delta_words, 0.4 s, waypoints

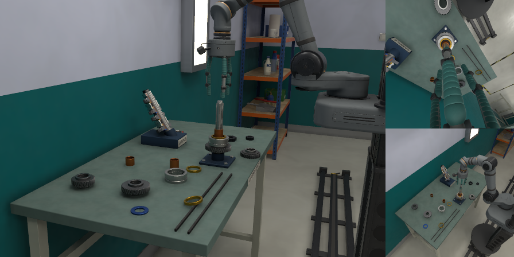R 107 234 1453, 0 100 0, 95 0 -31, 68. Base. Camera 516, 1 25 97, 100 -2 0

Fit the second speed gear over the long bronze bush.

R left 1 down 1 near 4 tipaway 0 B500592500
